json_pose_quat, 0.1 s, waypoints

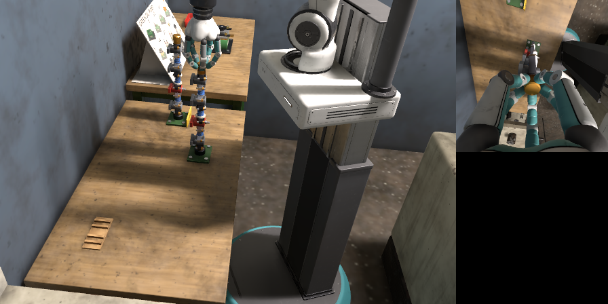R 317 -197 360, 0 0 -100, -46 89 0, 24, tips 0 -20 147, 19 -7 146, 13 16 146, -12 16 147, -19 -5 147. Base. Camera 618 1004 937, -26 -76 -60, -96 28 6
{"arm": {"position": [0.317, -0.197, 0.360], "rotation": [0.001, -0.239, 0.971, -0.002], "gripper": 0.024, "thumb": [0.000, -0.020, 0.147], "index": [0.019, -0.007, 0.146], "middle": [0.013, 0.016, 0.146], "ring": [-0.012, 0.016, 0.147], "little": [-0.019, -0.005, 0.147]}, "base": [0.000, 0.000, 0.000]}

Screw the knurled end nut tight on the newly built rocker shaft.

{"arm": {"rotation": [0.000, 0.080, 0.997, -0.002], "gripper": 0.010, "thumb": [0.000, -0.006, 0.141], "index": [0.004, -0.001, 0.138], "middle": [0.002, 0.004, 0.138], "ring": [-0.002, 0.001, 0.137], "little": [-0.002, -0.002, 0.137]}}
